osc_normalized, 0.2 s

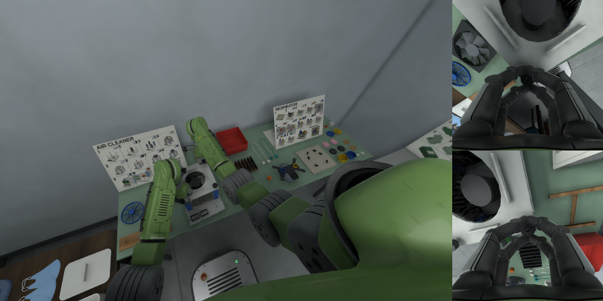R 605 -84 175, 0 0 -100, 99 -13 0, 0, tips 19 -5 147, 18 5 146, -18 7 147, -18 -3 146. L 434 64 175, 0 0 -100, -56 -83 0, 0, tips 19 3 146, 18 -7 147, -18 -2 144, -18 7 147. Base. Head -21 52. Camera 104 -26 888, 58 -22 -79, -35 -94 0

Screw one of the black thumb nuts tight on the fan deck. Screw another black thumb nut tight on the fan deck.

[-0.002, 0.002, 0.004, 0.000, 0.002, 0.185, 1.00, 0.004, -0.017, 0.007, 0.000, 0.017, 0.007, 0.000, 0.014, 0.008, 0.000, -0.024, 0.008, 0.001, 0.002, 0.004, -0.001, -0.001, 0.192, 1.00, 0.002, 0.022, 0.008, 0.000, -0.030, 0.014, 0.000, -0.026, 0.013, 0.000, 0.025, 0.016, 0.000, 0.000, 0.000, 0.000, 0.000]
